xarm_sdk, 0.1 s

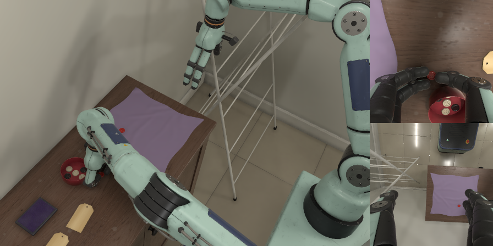R 619 -322 270, 0 0 -100, 0 100 0, 152, tips 0 -92 177, 15 90 178, -15 90 178. L 751 77 2, 0 0 -100, -12 99 0, 10, tips 0 19 158, 15 -14 160, -15 -13 160. Camera 287 585 1182, 23 -57 -79, -86 -50 11
right.set_servo_cartesian([618.8, -321.5, 270.1, 180.0, 0.0, 179.9])
right.set_gripper_position(850)
right.move_thumb(0.0, -91.7, 176.7)
right.move_index(15.2, 90.1, 178.2)
right.move_middle(-15.2, 90.1, 178.2)
left.set_servo_cartesian([750.7, 77.4, 2.1, 180.0, -0.1, -173.0])
left.set_gripper_position(55)
left.move_thumb(0.0, 19.0, 158.4)
left.move_index(15.2, -13.6, 159.7)
left.move_middle(-15.2, -13.1, 160.0)

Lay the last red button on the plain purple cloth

right.set_servo_cartesian([618.9, -321.3, 270.3, 180.0, 0.0, 179.9])
left.set_servo_cartesian([751.4, 78.2, 3.9, 179.9, -0.1, -173.0])
left.set_gripper_position(0)
left.move_thumb(0.0, 15.0, 157.4)
left.move_index(15.2, -10.6, 158.7)
left.move_middle(-15.2, -10.1, 159.0)
